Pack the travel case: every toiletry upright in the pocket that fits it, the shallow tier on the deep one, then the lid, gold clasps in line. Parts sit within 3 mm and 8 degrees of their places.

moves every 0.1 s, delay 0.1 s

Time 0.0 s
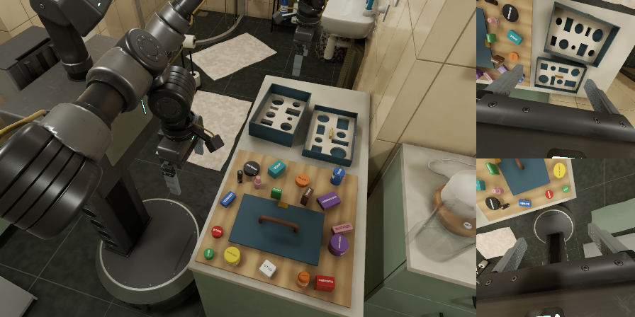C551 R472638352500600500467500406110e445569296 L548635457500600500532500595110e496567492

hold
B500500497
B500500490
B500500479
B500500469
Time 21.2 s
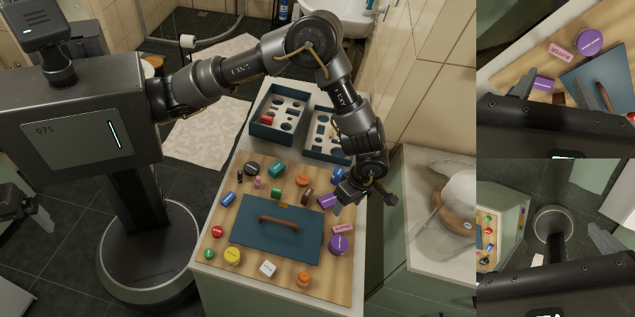C551 R394637312500600500404500471110e333569301 L578693360500600500412500452065e538579390

L490501464500507500500e499508483
L491503473499505500500e500508487
L494508483499503500500e502509492
L496512492500502500500e503509494
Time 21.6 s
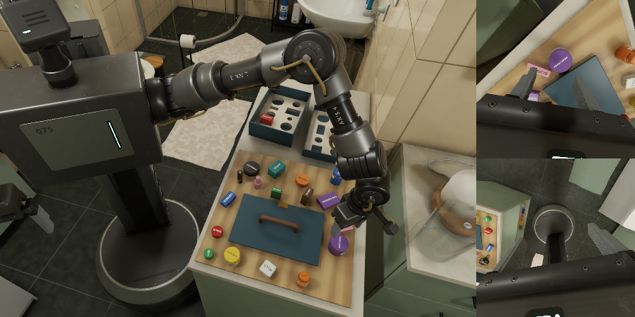C551 R394638312500600500404500471110e333569301 L574693344500600500408500460065e538583383

L499517497
L501521499
L501524500
L500524501
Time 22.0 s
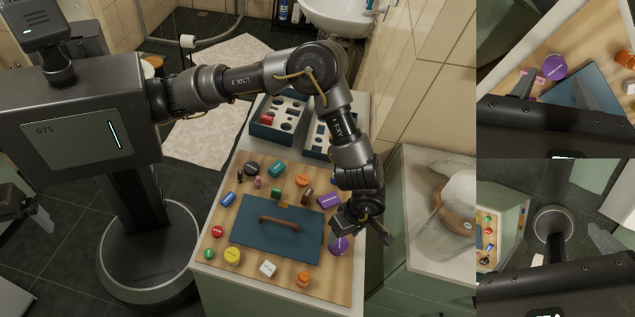C551 R394637312500600500404500471110e333569301 L573700342500600500407500462065e540588380

L499521501
L499517500
L500511499
L500506500
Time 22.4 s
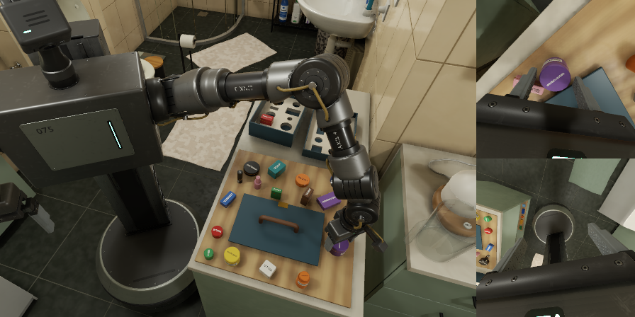C551 R394637312500600500404500471110e333569301 L573709342499600500407500462065e542594378

hold
hold
hold
hold
hold
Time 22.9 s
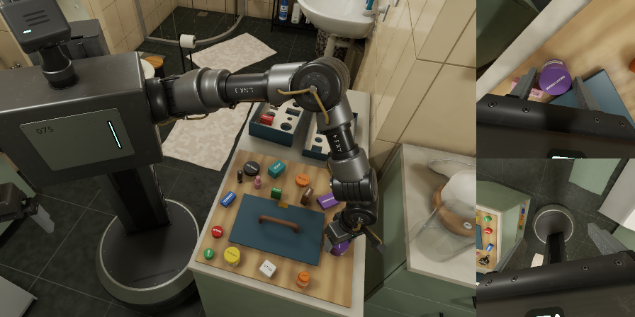C551 R394637312500600500404500471110e333569301 L573711342500600500407500462065e542595377

L499500499
hold
hold
L500499500
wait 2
L501500501
L502499501500500500460
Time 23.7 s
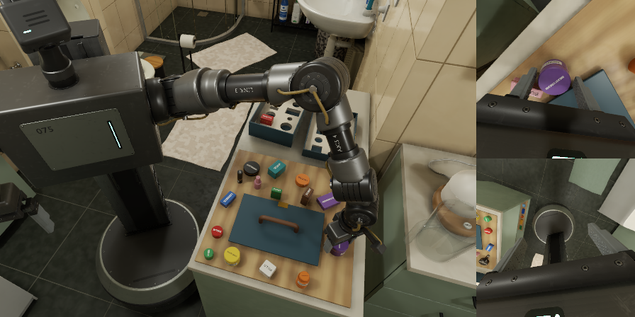C551 R394637312500600500404500471110e333569301 L573710341500600500407500462065e542595377

L502499501500500500460
L501499500500500500460
L500500500500500500460
L499500500500500500490
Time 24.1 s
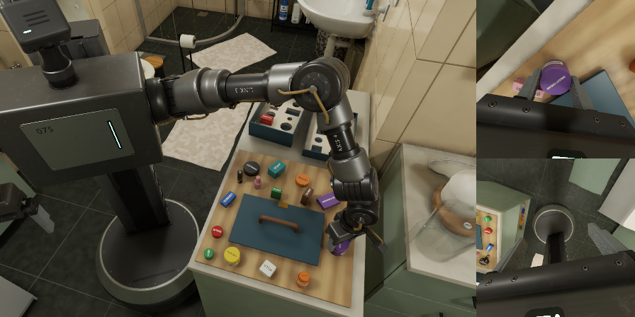C551 R394637312500600500404500471110e333569301 L573710342500600500407500462051e542595377

L499500500500500500490
L500500500500500500490
L500500500
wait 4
L500498500
L500495500
L500489500
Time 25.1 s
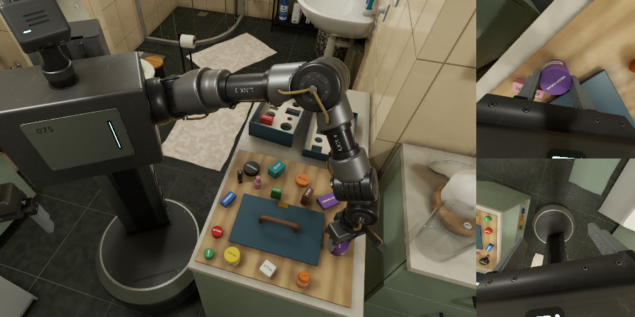C551 R394637312500600500404500471110e333569301 L573710342500600500407500462050e542595377

L500482500
L500477500
L499474501
L500473502
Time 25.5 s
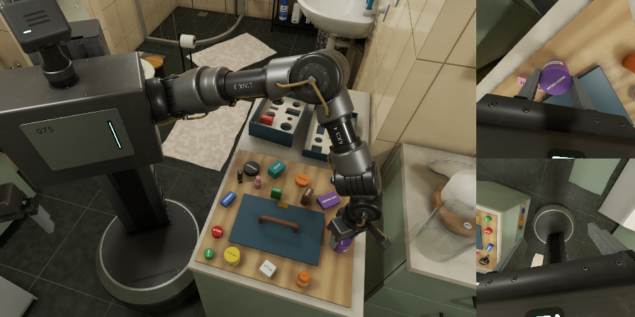C551 R394637312500600500404500471110e333569301 L574704342500600500407500462050e541590379

L502473505
L506476512
L510480520
L515486529500500500500
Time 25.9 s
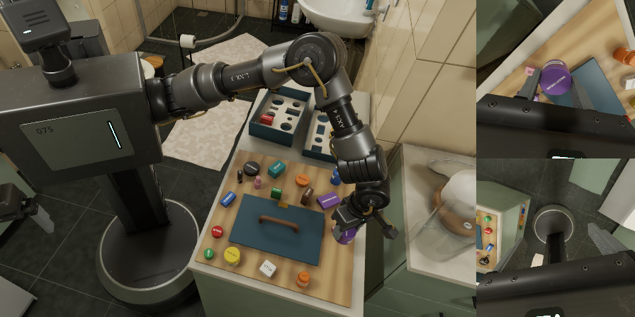C551 R394637312500600500404500471110e333569301 L575693344500600500407500462050e539583383

L518491536
L518496542
L517498546
L516499549
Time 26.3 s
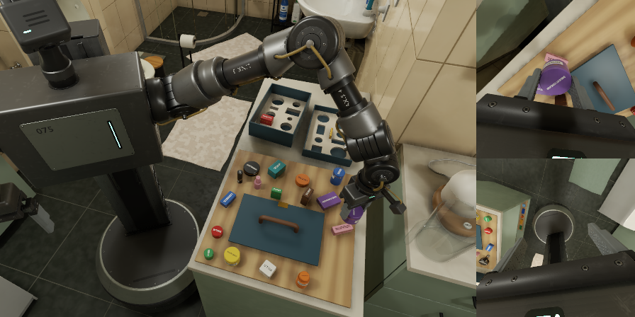C551 R394637312500600500404500471110e333569301 L581689358500600499407499462050e540580394

L515499550
L513500550
L511500550
L508500551
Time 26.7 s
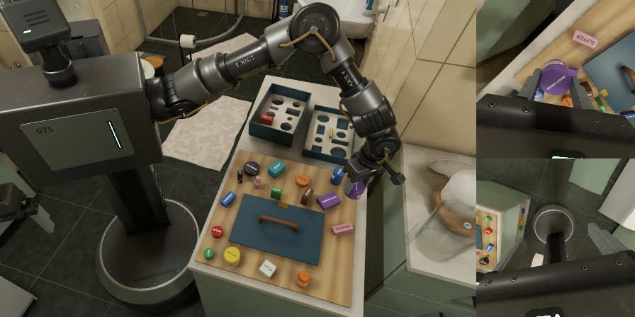C551 R394637312500600500404500471110e333569301 L588688379500600499407499462050e541580407

L506499552
L504500552
L502501551
L501501550
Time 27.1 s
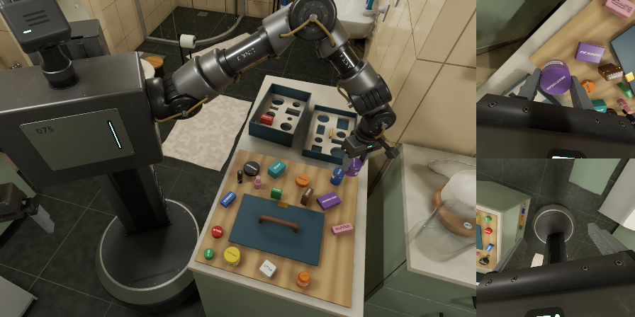C551 R394637312500600500404500471110e333569301 L590688400500600499407499462050e540579419

L500500549
L497499549
L495497550
L492497550
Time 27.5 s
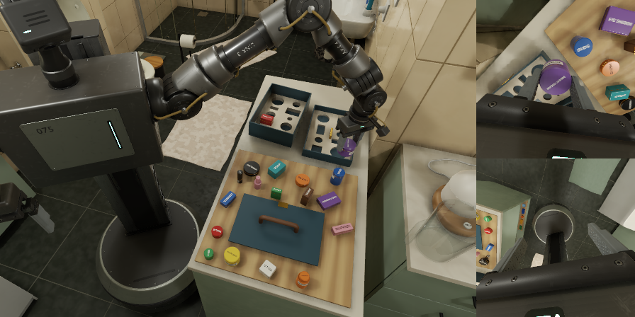C551 R394637312500600500404500471110e333569301 L590689419500600499407500462050e538578430

L489498552
L486500551
L484500549
L482499548
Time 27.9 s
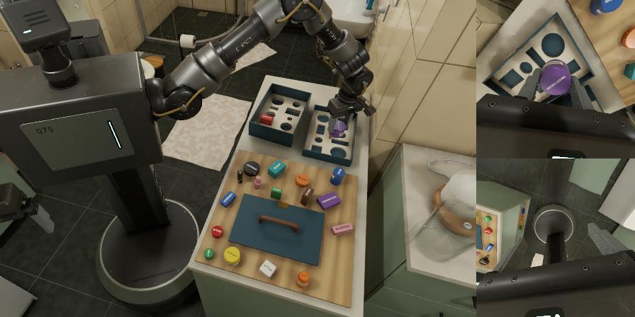C551 R394637312500600500404500471110e333569301 L587688440500600499407500462050e534576439

L480499547
L477499547
L475499546
L474500545
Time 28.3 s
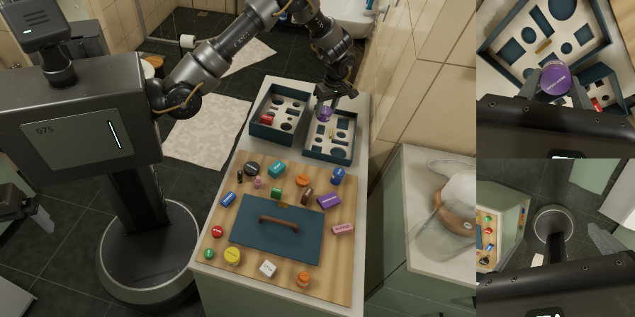C551 R394637312500600500404500471110e333569301 L578688462500600499407500462050e528575448

L474500545
L473500544
L471500543
L467499540
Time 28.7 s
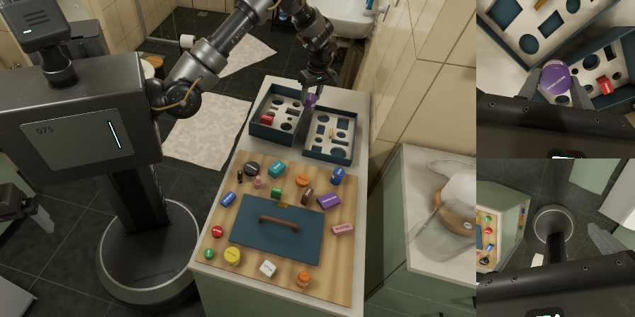C551 R394637312500600500404500471110e333569301 L567689481500600499407500462050e523574457

L465499538
L465499536
L469500533
L474501526
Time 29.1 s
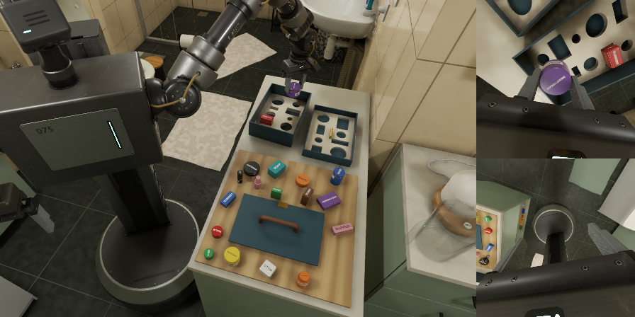C551 R394637312500600500404500471110e333569301 L554689495500600499407500462050e515574464

L480503519
L487506510
L493510504
L496516501
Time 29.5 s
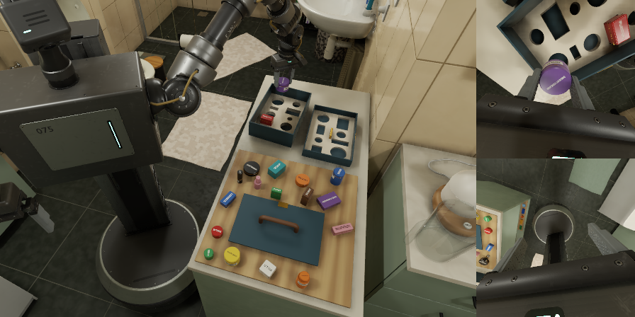C551 R394637312500600500404500471110e333569301 L544690505500600500407500462050e511575469

L498520501
L499521500
L500520500
L500516500
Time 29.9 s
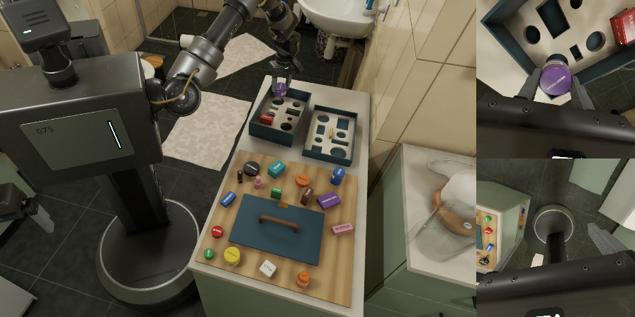C551 R394637312500600500404500471110e333569301 L543698506500600500407500462050e513579472

L499513499
L499509499
L499505500
hold
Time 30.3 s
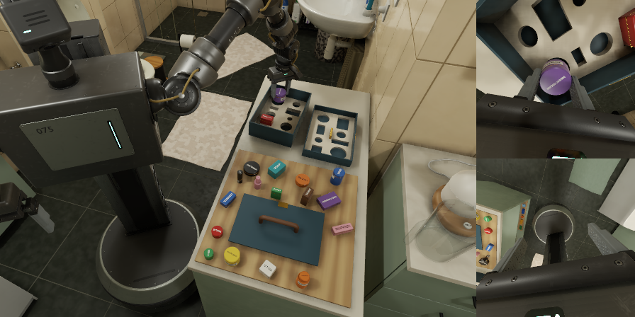C551 R394637312500600500404500471110e333569301 L543704506500600500407500462050e515583474

L500500500
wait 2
L499500499
L498500499
L497500500
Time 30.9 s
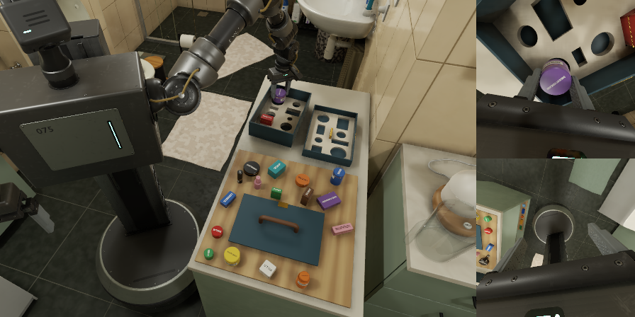C551 R394637312500600500404500471110e333569301 L543704506500600500407500462050e515584474

L498500500
L499501500
L500503500
L500506500
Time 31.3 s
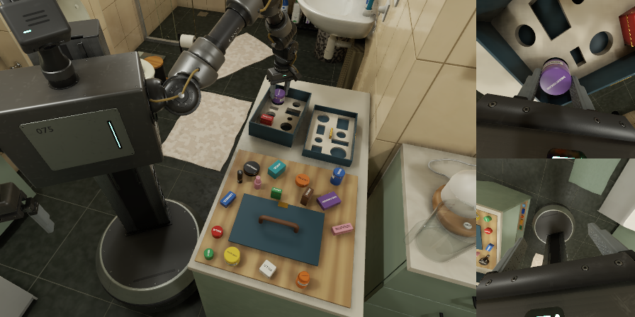C551 R394637312500600500404500471110e333569301 L542705505500600500407500462050e515584474

L500509499
L500510500
L500509500
L500507500
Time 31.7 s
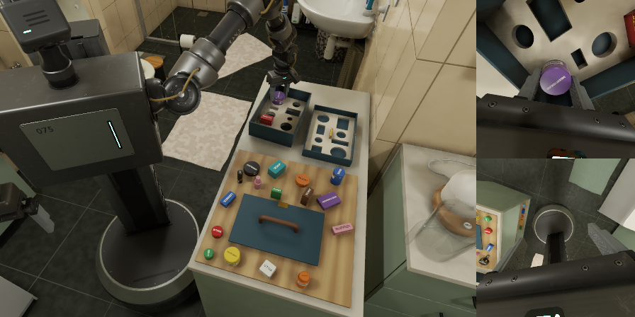C551 R394637312500600500404500471110e333569301 L542708505500600500407500462050e515586475

L500505500
hold
hold
hold
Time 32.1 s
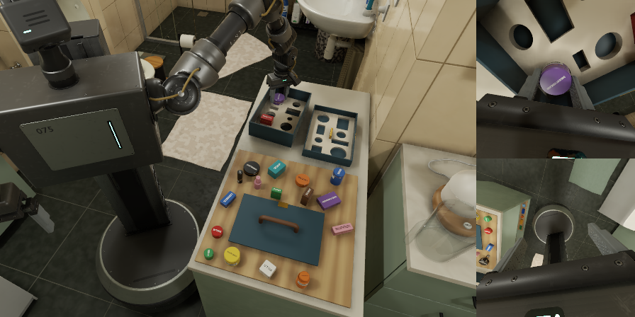C551 R394637312500600500404500471110e333569301 L542710505500600500407500462050e516588476

L499500500500500500514
L499500500500500500506
hold
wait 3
L500498500
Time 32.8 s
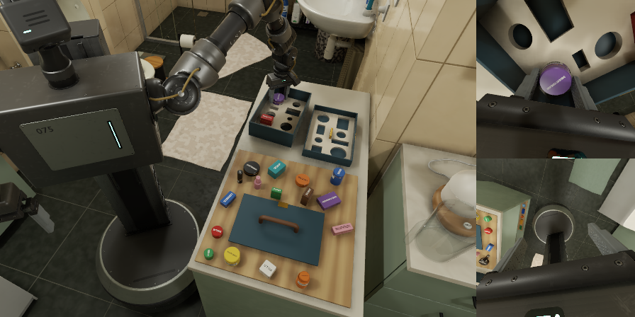C551 R394637312500600500404500471110e333569301 L542710505500600500407500462056e516588476

L501495500
L501487500
L500480500
L499474499
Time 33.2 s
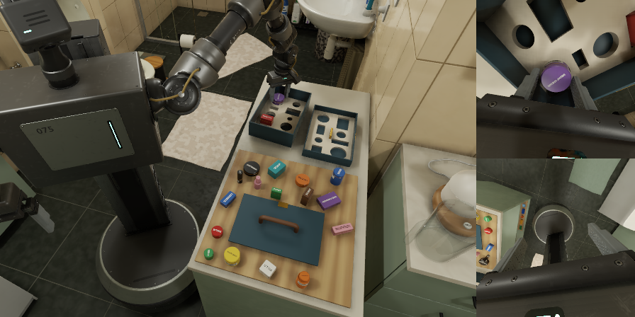C551 R394637312500600500404500471110e333569301 L542707506500600500407500462056e516586475

L499472498
L500473499
L500477500
L501485499500499500500
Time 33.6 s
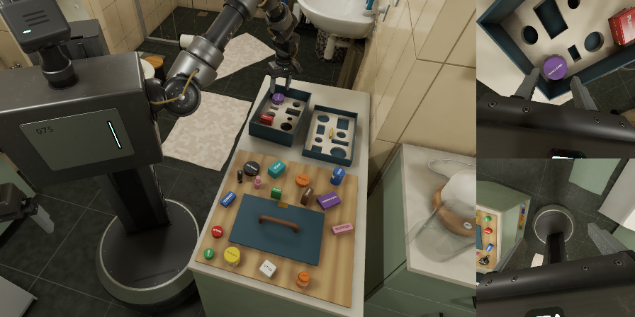C551 R394637312500600500404500471110e333569301 L542696505500600500407500462056e513578471

L501492497500497500500
L503497492500493500500
L505498486500488500494
L507499479500484500500
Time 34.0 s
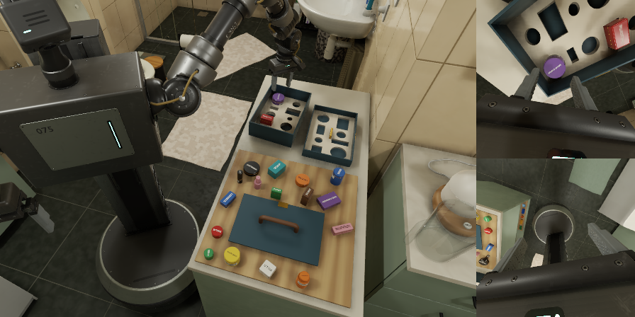C551 R394637312500600500404500471110e333569301 L543693503500600500410500456056e512575469

L508499473499481500500
L509498469500480500500
L510498465500480500500
L509499462500481500500
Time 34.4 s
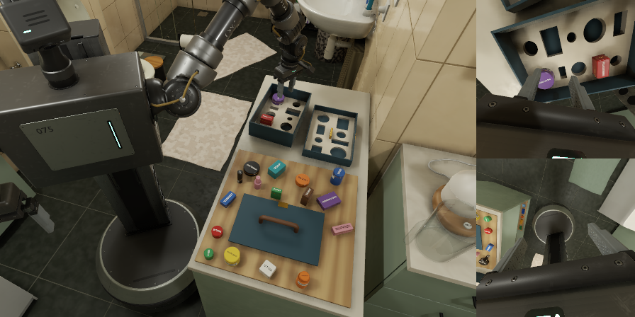C551 R394637312500600500404500471110e333569301 L547692491500600500426500433050e512572466

L509500461500481500500
L507501462500480500500
L506501463499480500500
L504499463499480500500
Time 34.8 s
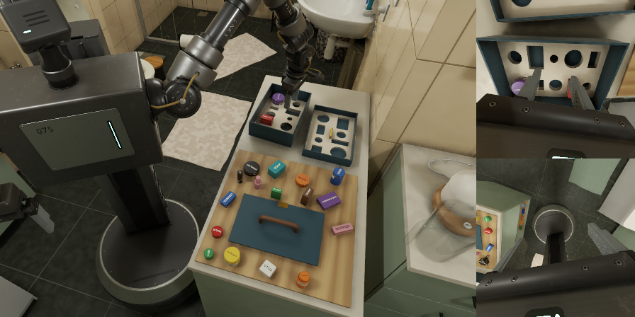C551 R394637312500600500404500471110e333569301 L550692475500600500448500415050e514570461

L502498463500481500500
L500499463500481500500
L498501464500480500500
L497501465499480500500
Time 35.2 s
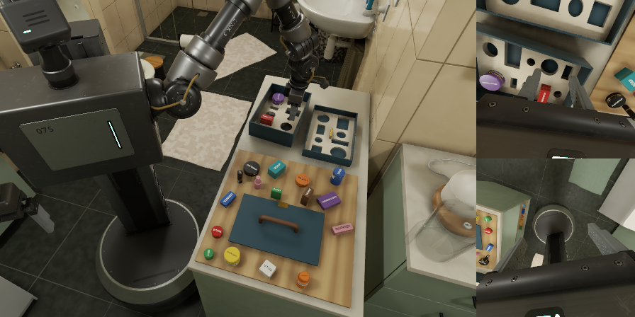C551 R394637312500600500404500471110e333569301 L551692460500600500473500404050e516568457

L497501466499480500500
L495500465500480500500
L492499464500480500500
L490500465500481500500
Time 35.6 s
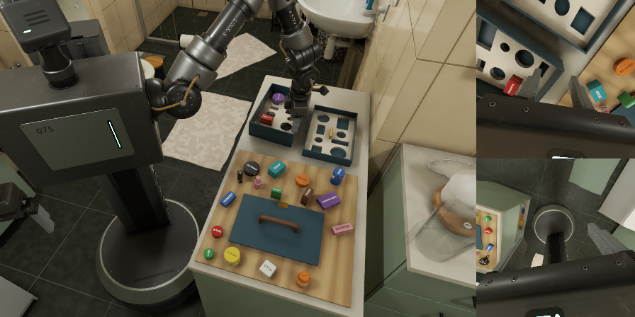C551 R394637312500600500404500471110e333569301 L550692447500600500499500400050e518567453

L490501466500481501500
L489501466499480501500
L489499467499480500500
L487500468500480500500
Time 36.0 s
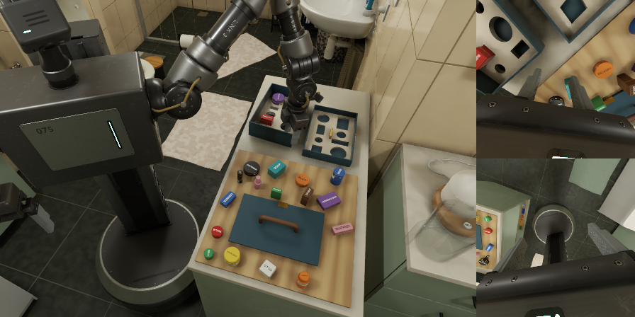C551 R394637312500600500404500471110e333569301 L545692431500600499531500405050e520566449

L485501469500480500500
L484501470500481500500
L483500473500481500500
L485500479500482500500
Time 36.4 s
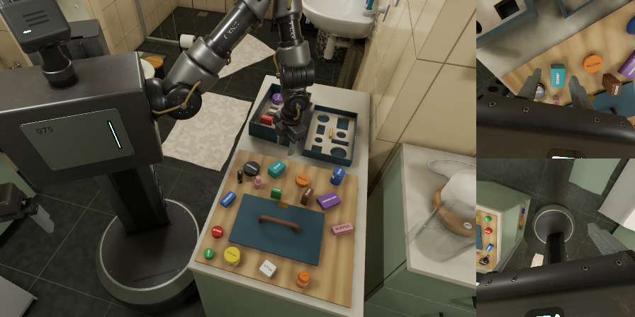C551 R394637312500600500404500471110e333569301 L539692418500600500556500417050e523566443

L488502484499485500500
L492507490499490501500
L495513495500494501500
L498520498500498500500
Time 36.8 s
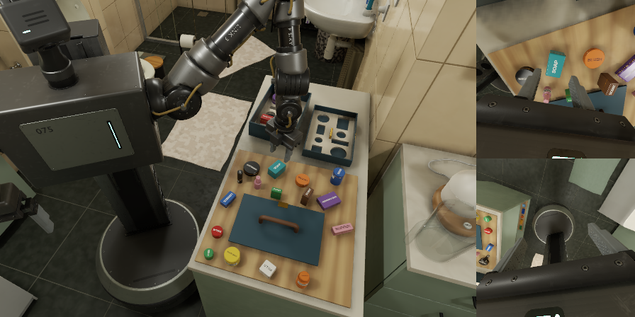C551 R394637312500600500404500471110e333569301 L535694412500600500571500429050e526567438

L499524499
L499525499
L499524499
L499521499
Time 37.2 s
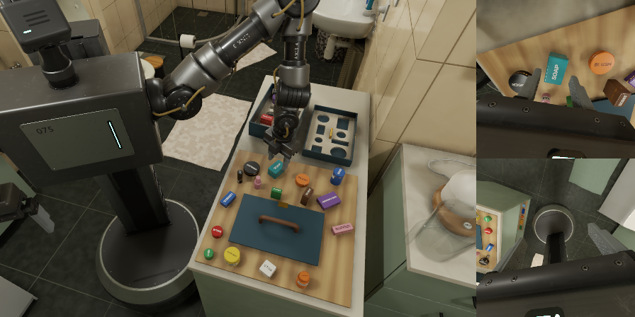C551 R394637312500600500404500471110e333569301 L534704412500600500571500430050e534575437

L500516500
L500510500
L500505500
L499502500
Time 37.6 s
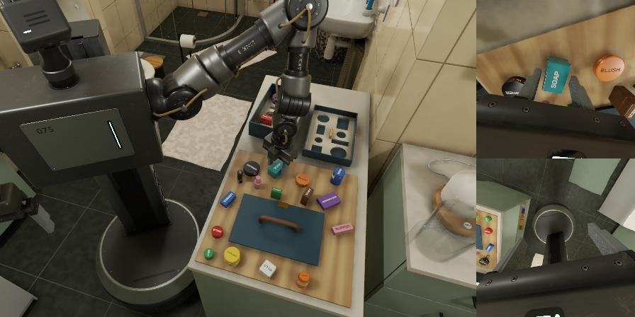C551 R394637312500600500404500471110e333569301 L534710412500600500571500430050e539582437

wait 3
L500500500500500500460
L500500500500500500460
L500500500500500500460
hold
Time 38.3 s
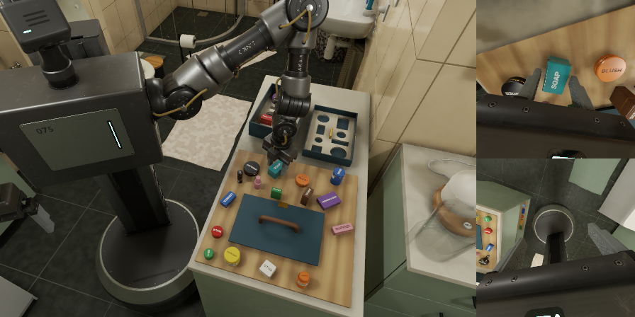C551 R394637312500600500404500471110e333569301 L534711412500600500571500430050e539583437

L500499500500500500463
hold
hold
L500500500
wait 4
L500498500
L500495500
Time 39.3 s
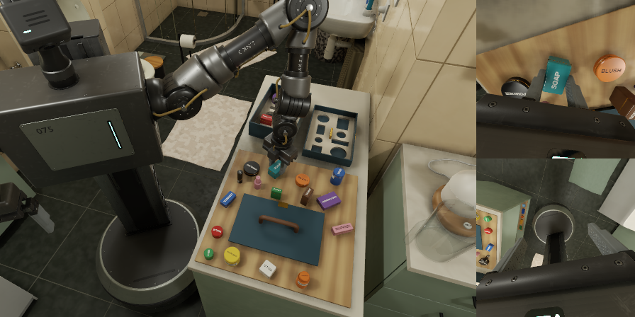C551 R394637312500600500404500471110e333569301 L534711412500600500571500430036e539583437

L500489500
L500483501
L501478501
L500475501
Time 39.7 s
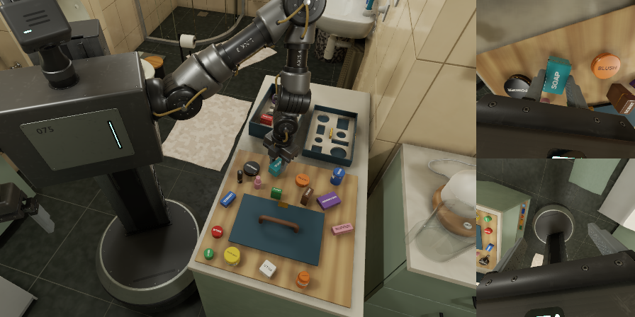C551 R394637312500600500404500471110e333569301 L534707412500600500571500430036e536579437

L501474503500501500500
L504474505500503500500
L510476509500507501500
L515480516500512501500
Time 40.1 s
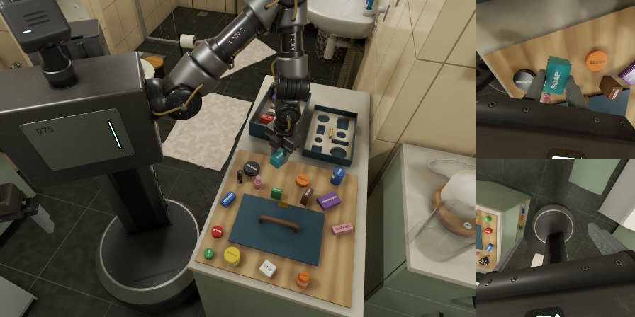C551 R394637312500600500404500471110e333569301 L535697413500600500570500429036e528569439

L520487525500515500500
L523493533500517500500
L524496538500518500500
L524496541500518500500
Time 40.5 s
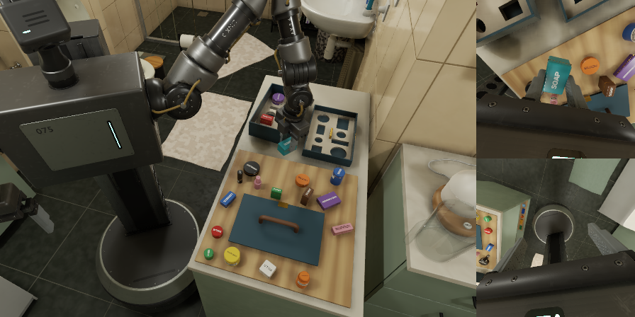C551 R394637312500600500404500471110e333569301 L543690423499600499554500416036e521565445

L522497544500519499500
L520498545500519499500
L517500546501519500500
L514502546501518500500
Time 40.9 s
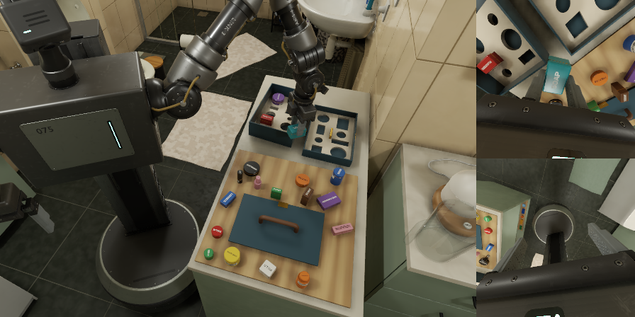C551 R394637312500600500404500471110e333569301 L552689440499600499529499404036e517566452

L511503547500518500500
L508502549500519499500
L504499551500519499500
L502498550501519500500
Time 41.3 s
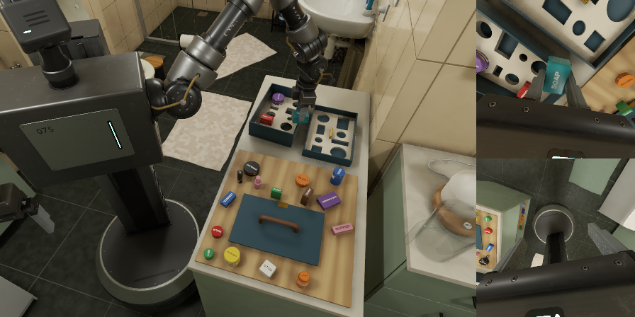C551 R394637312500600500404500471110e333569301 L557690460499600499503499400036e517569457

L500499547501518500500
L498502542500518500500
L497502535500516500500
L498503527500514500500
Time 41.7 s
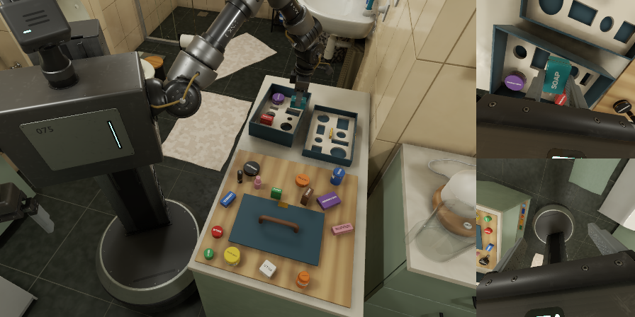C551 R394637312500600500404500471110e333569301 L557690480499600500476499403036e516572462

L499506517501510500500
L500511508501505499500
L501516502500502499500
L501518500
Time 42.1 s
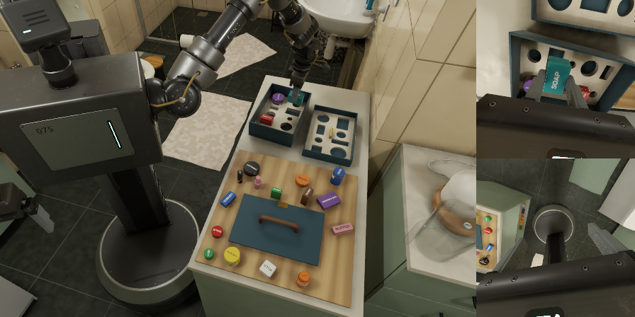C551 R394637312500600500404500471110e333569301 L556693488499600500462500407036e517575464

L500519499
L500519499
L499517500
L499514501
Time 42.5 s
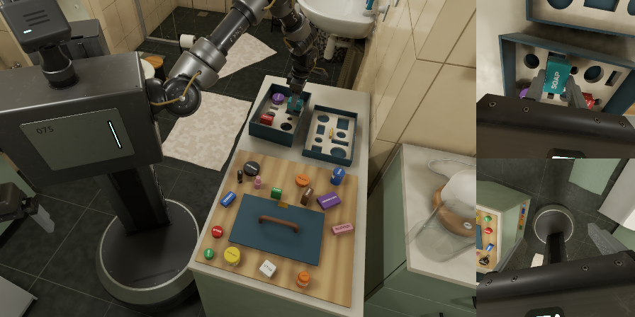C551 R394637312500600500404500471110e333569301 L556701488499600500462499408036e520581466

L499509501
L499505500
hold
L500500500
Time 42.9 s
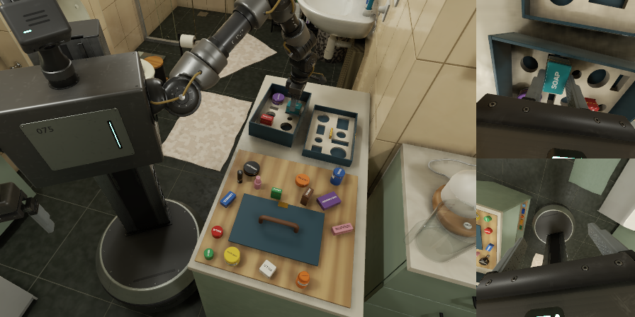C551 R394637312500600500404500471110e333569301 L556705488499600500462499408036e521584468

hold
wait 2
L499500500
hold
L499501501
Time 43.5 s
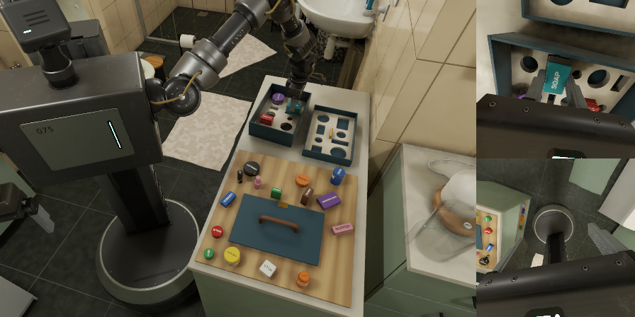C551 R394637312500600500404500471110e333569301 L556705488499600500462500408036e521584468

hold
L500502500
L500502500
L500505500
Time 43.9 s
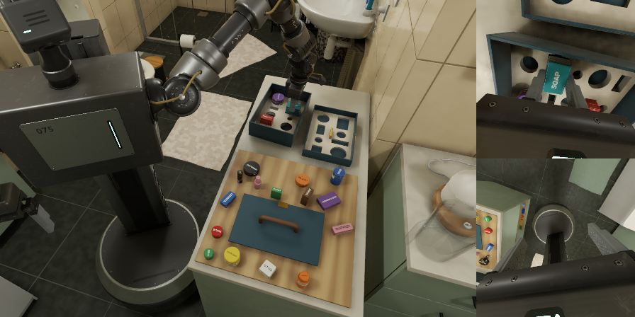C551 R394637312500600500404500471110e333569301 L556706488499600500462500408036e521584468

L499507501
L500509500
L501509500
L500507499
